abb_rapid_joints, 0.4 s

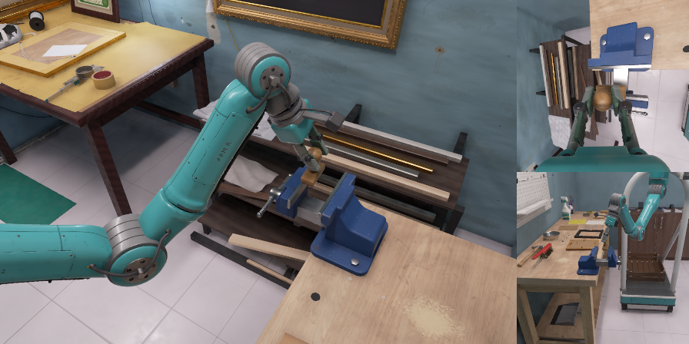R joints 29 50 91 -8 -113 -121, 952 -388 199, 34 -33 -88, -93 -2 -36, 28. Camera 390 -607 688, 63 40 -66, 52 -85 -2
MoveAbsJ [28.6,50.1,90.7,-7.6,-113.1,-121.1], vmax, fine, tool0;
g_MoveTo 28.0;

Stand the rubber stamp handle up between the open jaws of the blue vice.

MoveAbsJ [29.2,49.0,89.7,-7.6,-111.8,-120.9], vmax, fine, tool0;
g_MoveTo 0.0;
